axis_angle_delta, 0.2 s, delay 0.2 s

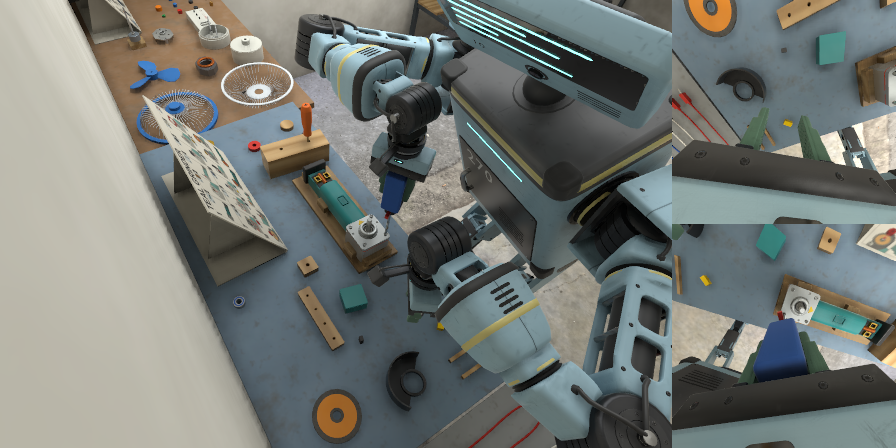R 318 -62 239, 0 0 -100, 64 -76 0, 42. L 383 156 168, 0 0 -100, -47 -88 0, 42. Base. Camera 662 385 861, -25 -54 -81, -92 39 3

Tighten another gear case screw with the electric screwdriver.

right position: 0.0 0.0 0.5; gripper: 0.1
left position: 0.0 0.0 0.0
base: 0.0 0.0 0.0
